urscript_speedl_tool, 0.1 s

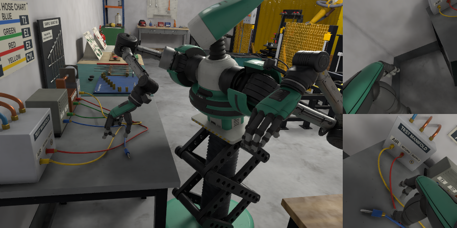R -176 446 867, -3 100 -5, -97 -4 -22, 46, tips 15 24 125, 24 102 126, 6 67 125, -10 40 66, -21 39 60. L 247 288 576, 0 100 0, 85 0 53, 96, tips 15 12 123, 21 -106 124, 4 -106 125, -13 -107 122, -28 -104 102. Base. Camera 520, 2 38 93, 100 -5 0

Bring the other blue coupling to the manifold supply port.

speedl(in_tool([0.055, -0.047, 0.055, 0.05, -0.15, -0.49]), a=5) # right
rq_move(142) # right
set_thumb([0.000, 0.000, 0.000]) # right
set_index([0.000, 0.000, 0.000]) # right
set_middle([0.000, -0.016, -0.006]) # right
set_ring([0.000, 0.000, 0.000]) # right
set_little([0.000, 0.000, 0.000]) # right
speedl(in_tool([0.000, 0.000, 0.000, 0.00, 0.00, 0.00]), a=5) # left
rq_move(0) # left
set_thumb([0.000, 0.000, 0.000]) # left
set_index([0.000, 0.000, 0.000]) # left
set_middle([0.000, 0.000, 0.000]) # left
set_ring([0.000, 0.000, 0.000]) # left
set_little([0.000, 0.000, 0.000]) # left
set_base([0.000, 0.000, 0.00])
